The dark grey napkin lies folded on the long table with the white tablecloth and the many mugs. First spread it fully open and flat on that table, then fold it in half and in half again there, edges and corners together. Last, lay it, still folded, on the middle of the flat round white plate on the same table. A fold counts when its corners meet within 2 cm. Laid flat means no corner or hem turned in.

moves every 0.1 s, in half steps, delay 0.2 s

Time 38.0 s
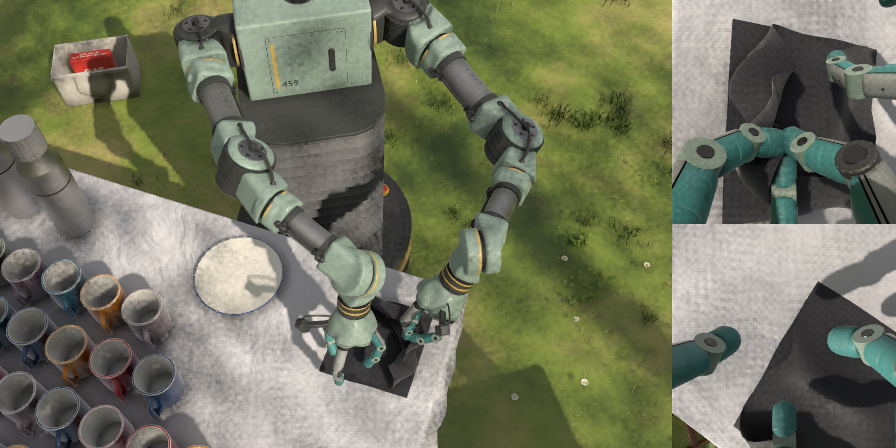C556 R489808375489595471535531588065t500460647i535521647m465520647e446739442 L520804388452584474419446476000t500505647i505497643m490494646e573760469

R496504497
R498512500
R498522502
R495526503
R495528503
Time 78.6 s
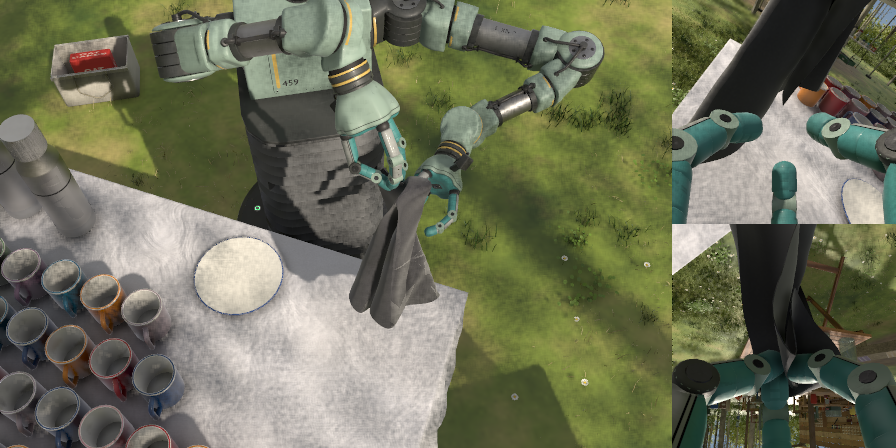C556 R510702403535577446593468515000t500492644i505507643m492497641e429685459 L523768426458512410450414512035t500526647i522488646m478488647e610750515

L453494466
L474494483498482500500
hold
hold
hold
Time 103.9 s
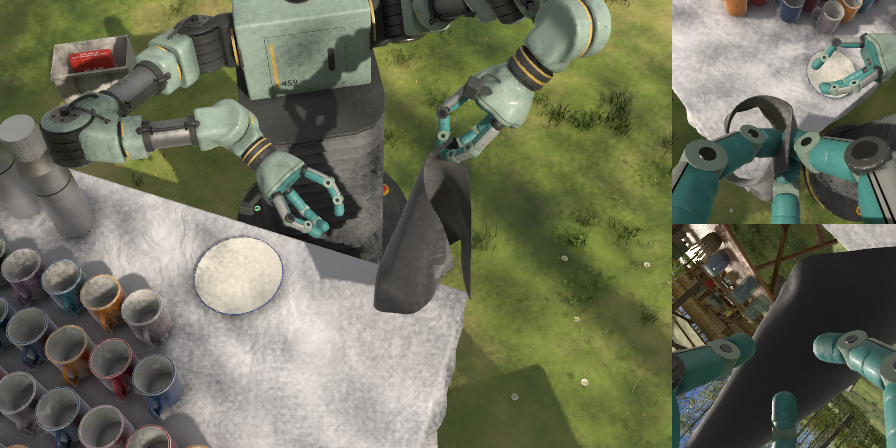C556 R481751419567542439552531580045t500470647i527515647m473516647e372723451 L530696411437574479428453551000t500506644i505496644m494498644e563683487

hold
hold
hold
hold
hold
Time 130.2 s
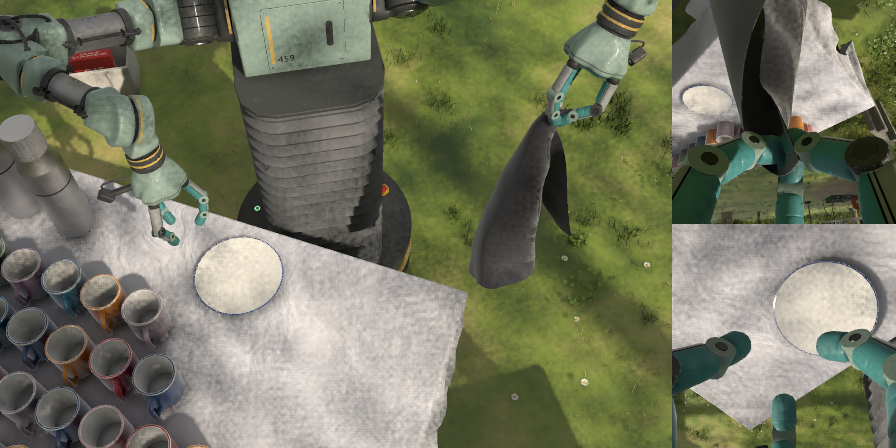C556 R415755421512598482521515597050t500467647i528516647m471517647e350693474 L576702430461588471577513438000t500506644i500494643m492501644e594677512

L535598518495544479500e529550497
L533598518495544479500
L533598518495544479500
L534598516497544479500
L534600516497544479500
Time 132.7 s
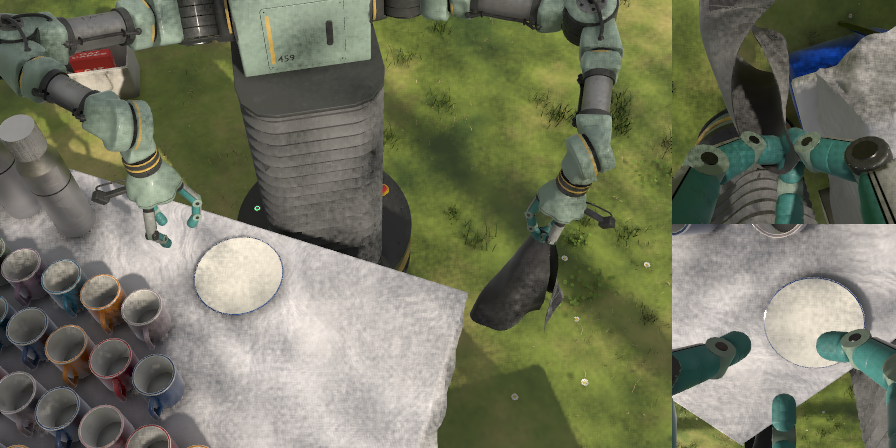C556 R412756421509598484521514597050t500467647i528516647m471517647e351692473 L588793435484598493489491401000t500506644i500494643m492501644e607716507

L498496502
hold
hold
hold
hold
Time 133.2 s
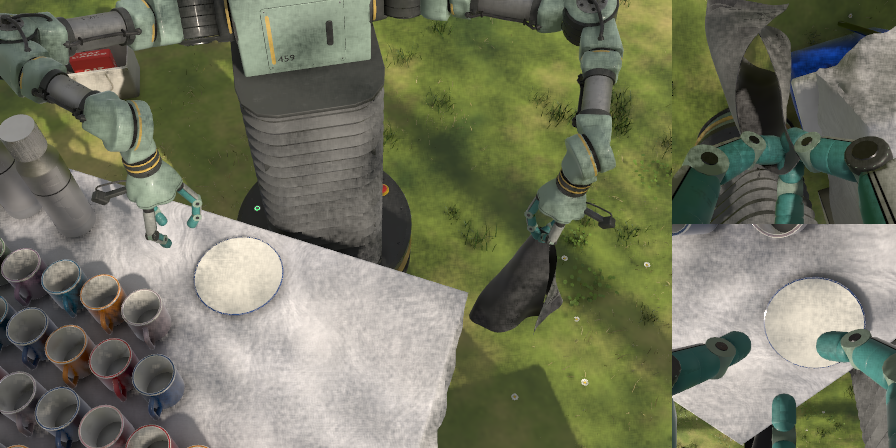C556 R412756421509598484521513597050t500467647i528516647m471517647e351692473 L588793435484598493489491401000t500506644i500494643m492501644e607716507

hold
hold
hold
hold
hold
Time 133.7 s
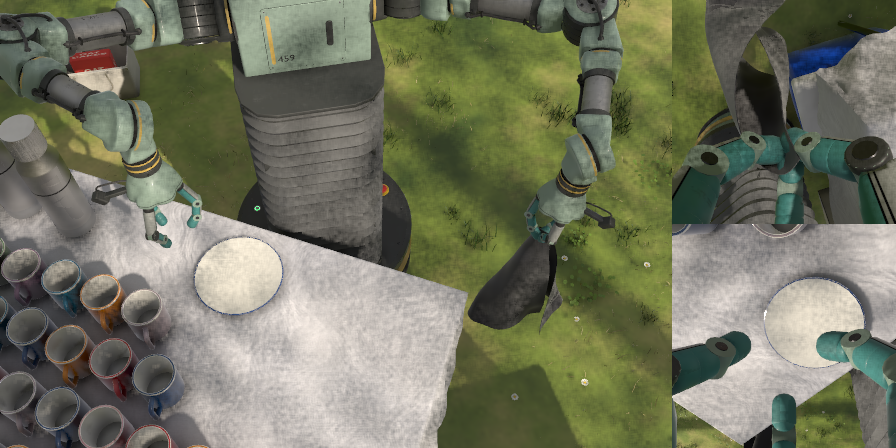C556 R412756421509598484521513597050t500467647i528516647m471517647e351692473 L588793435484598493489491401000t500506644i500494643m492501644e607716507

hold
hold
hold
hold
hold
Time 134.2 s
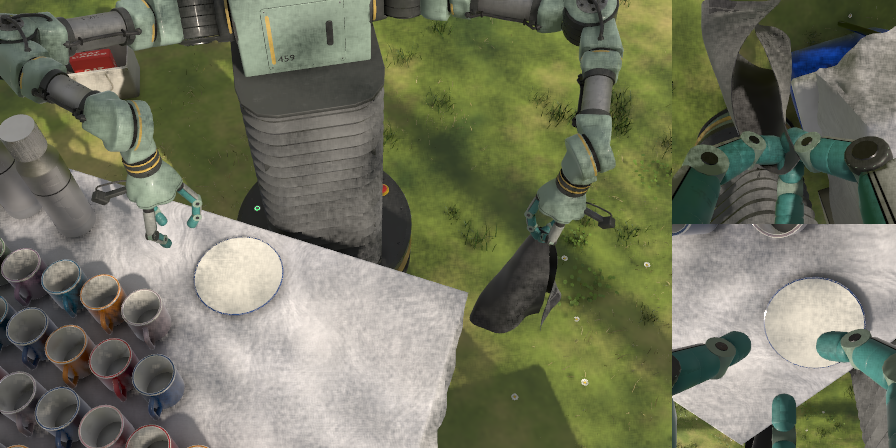C556 R412756421509598484521513597050t500467647i528516647m471517647e351692473 L588793435484598493489491401000t500506644i500494643m492501644e607716507

hold
hold
hold
hold
hold
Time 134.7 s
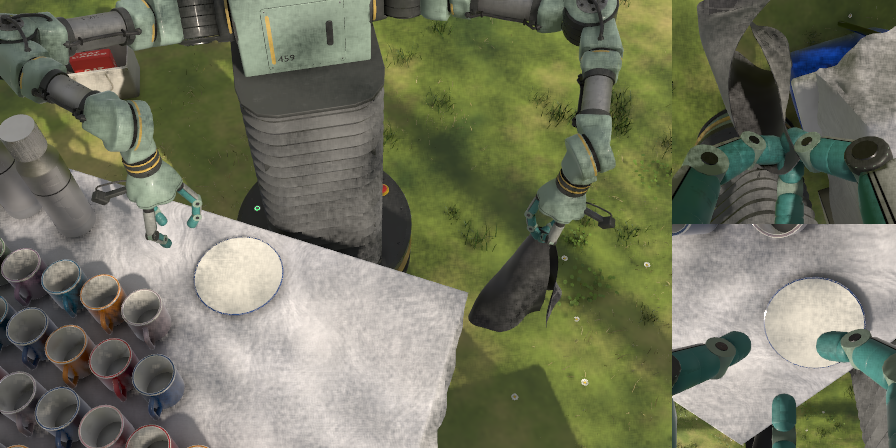C556 R412756421509598484521513597050t500467647i528516647m471517647e351692473 L588793435484598493489491401000t500506644i500494643m492501644e607716507

hold
hold
hold
hold
hold
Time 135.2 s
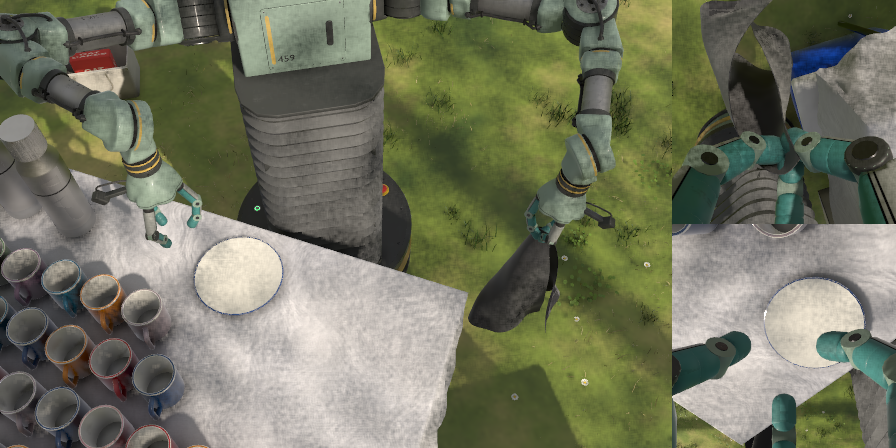C556 R412756421509598484521513597050t500467647i528516647m471517647e351692473 L588793435484598493489491401000t500506644i500494643m492501644e607716507

hold
hold
hold
hold
hold
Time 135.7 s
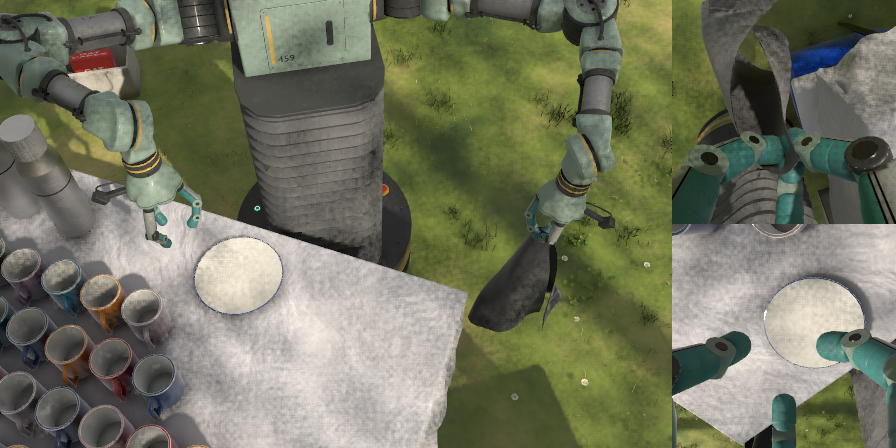C556 R412756421509598484521513597050t500467647i528516647m471517647e351692473 L588793435484598493489491401000t500506644i500494643m492501644e607716507

hold
hold
hold
hold
hold
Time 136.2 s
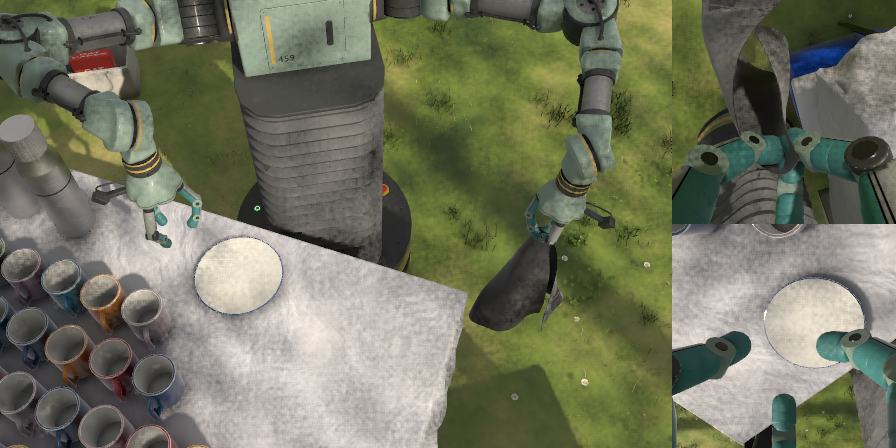C556 R412756421509598484521513597050t500467647i528516647m471517647e351692473 L588793435484598493489491401000t500506644i500494643m492501644e607716507

hold
hold
hold
hold
hold
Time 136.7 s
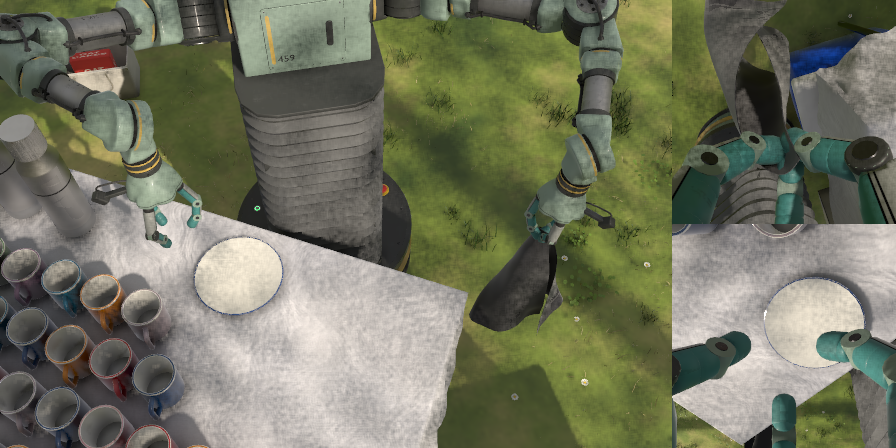C556 R412756421509598484521513597050t500467647i528516647m471517647e351692473 L588793435484598493489491401000t500506644i500494643m492501644e607716507

hold
L492500464494514497500e480498460
L484502428490526496500e463496431
L475506396485536493500e449506406
L473506388483538493500e444514403
L470508389483540493500
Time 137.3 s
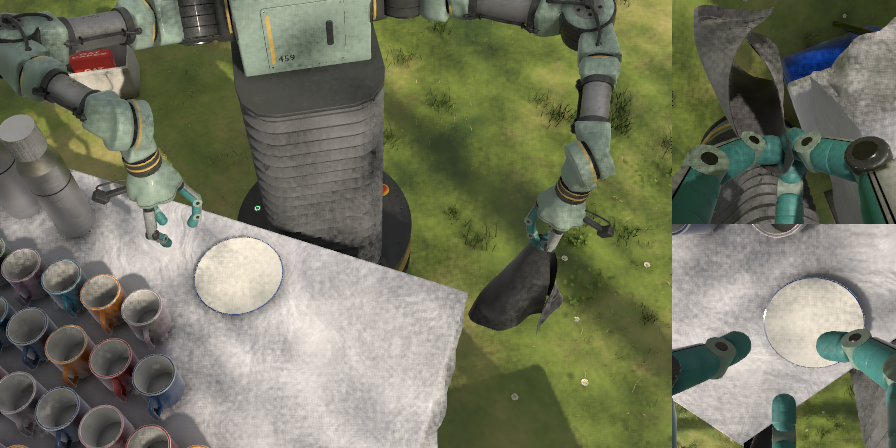C556 R412755421508598484521514597050t500467647i528516647m471517647e351692473 L587794429484598491481488403000t500506644i500494643m492501644e605715503

L469508395483540493500
L465510409483540491500
L459512422483540491500
L455514433483540491500
L451516443485538491500
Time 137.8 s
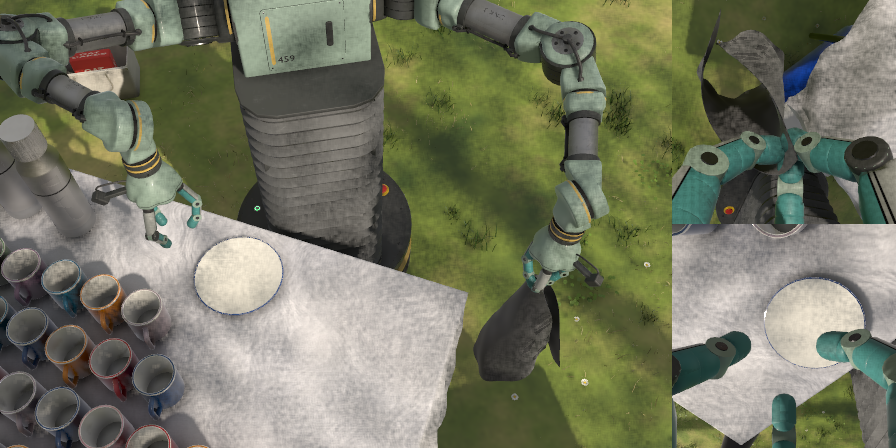C556 R412756421509598484521514597050t500467647i528516647m471517647e351692473 L581796407486598485455480413000t500506644i500494643m492501644e593719485

L448516450485538491500
L444518460487538492500
L437518477489530494500
L432518494492520497500
L425520512496512497500
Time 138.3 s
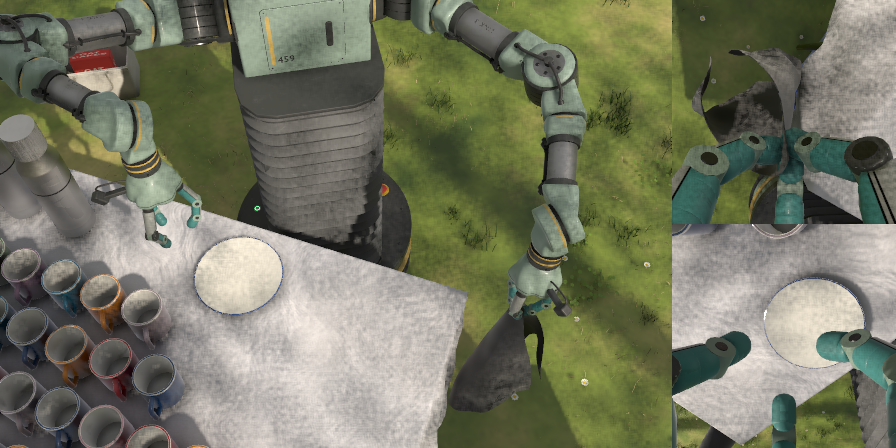C556 R412756421509598484521513597050t500467647i528516647m471517647e351692474 L571800395487597479432476431000t500506644i500494643m492501644e585723476

L423518523498508500500
L420520529498508498500
L420518531498508500500
L420518531498508498500
L422518531
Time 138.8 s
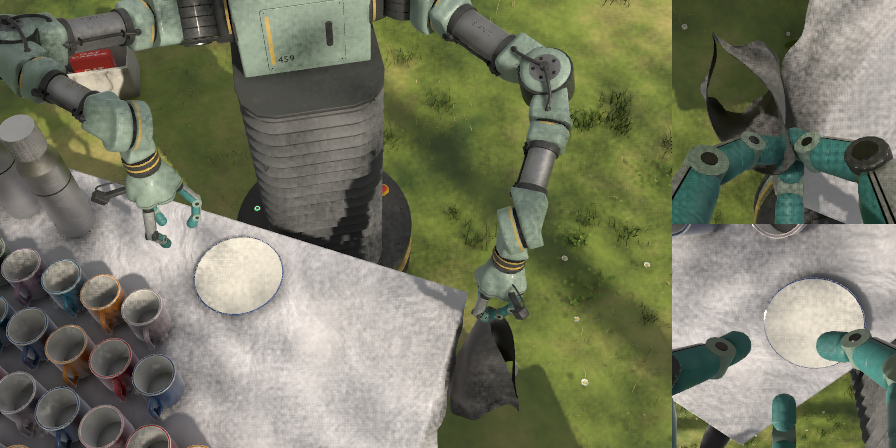C556 R412756421509598484521513597050t500467647i528516647m471517647e351692474 L556805397486597478426475438000t500506644i500494643m492501644e583724475

L422514529
L424510528500498502500
L425504526502496502500
L425502524502494502500e471494479
L425500524502494502500
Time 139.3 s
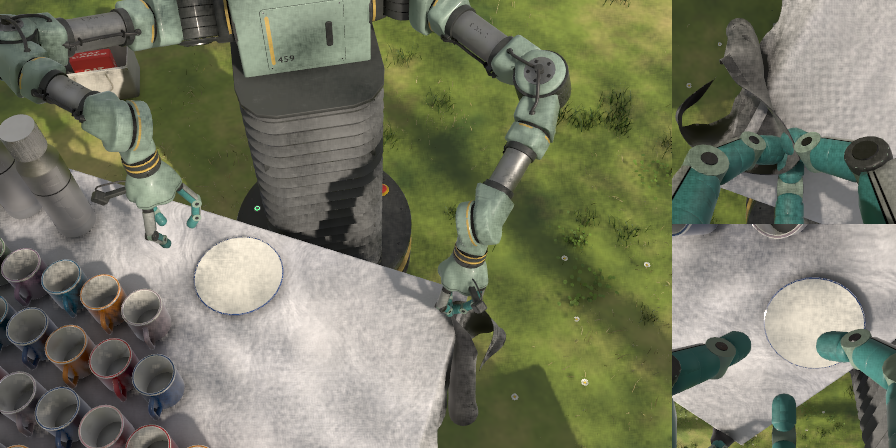C556 R412756421509598484521513597050t500467647i528516647m471517647e351692473 L540808402486596477424475440000t500506644i500494643m492501644e581723473

L427500524502492502500
L427500524502492502500
L429500522502492502500
L448500518
hold
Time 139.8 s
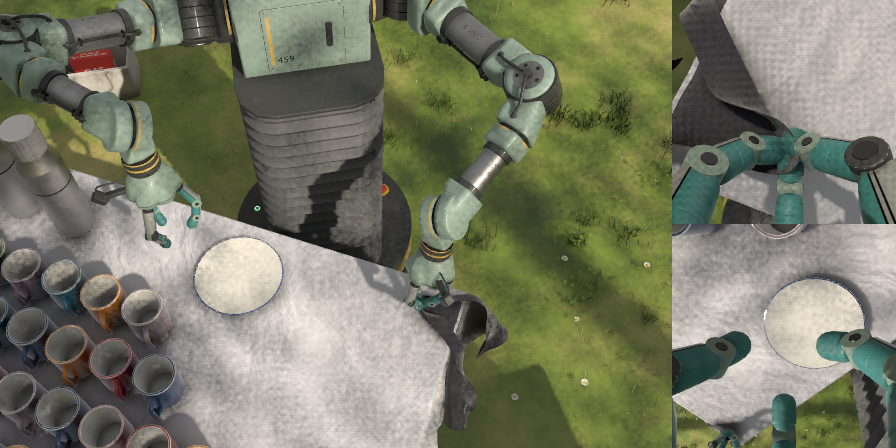C556 R412756421509598484521513597050t500467647i528516647m471517647e351692474 L525809407486597478428475435000t500506644i500493643m492501644e575722469

hold
hold
hold
hold
hold
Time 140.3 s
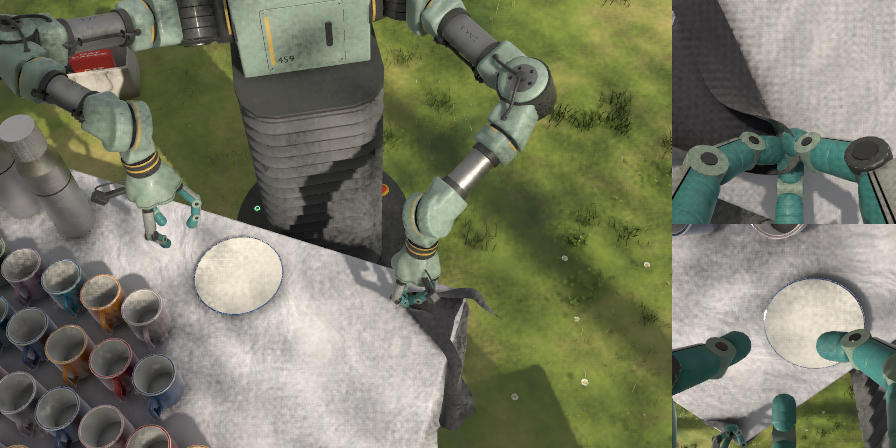C556 R412756421509598484521513597050t500467647i528516647m471517647e351692474 L520809408486597478429475434000t500506644i500493643m492501644e573722467

hold
L502498502
hold
hold
hold
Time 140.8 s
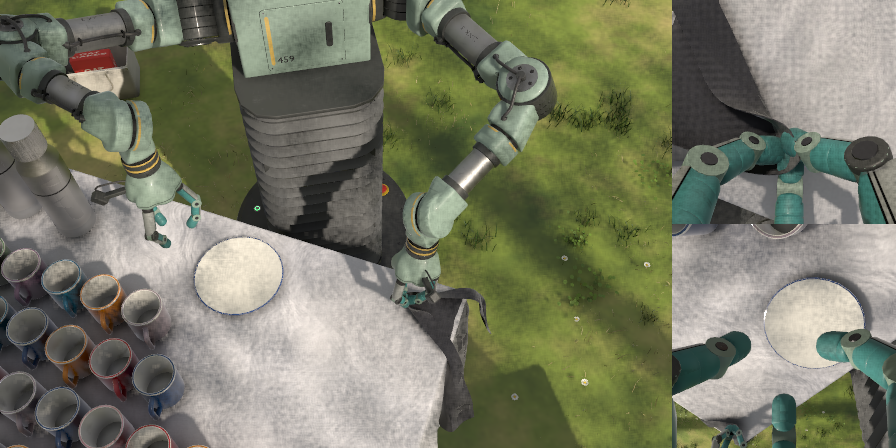C556 R412756421509598484521513597050t500467647i528516647m471517647e351692474 L520809408486597478429475434000t500506644i500493643m492501644e573722467

hold
hold
hold
hold
hold
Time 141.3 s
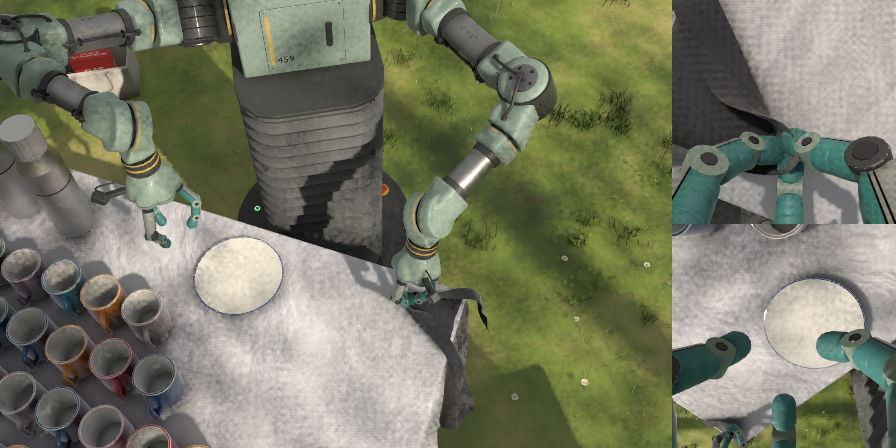C556 R412756421509598484521513597050t500467647i528516647m471517647e351692474 L520809408486597478429475434000t500506644i500493643m492501644e573722467

hold
hold
hold
hold
hold
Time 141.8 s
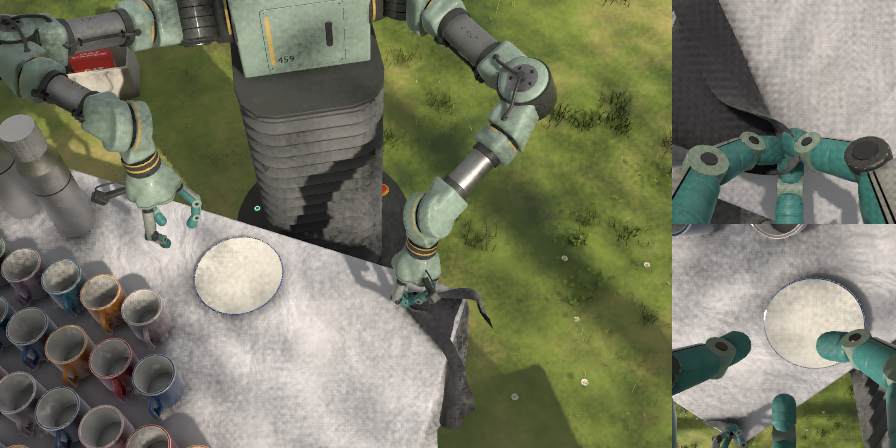C556 R412756421509598484521513597050t500467647i528516647m471517647e351692474 L520809408486597478429475434000t500506644i500493643m492501644e573722467

hold
hold
hold
hold
hold
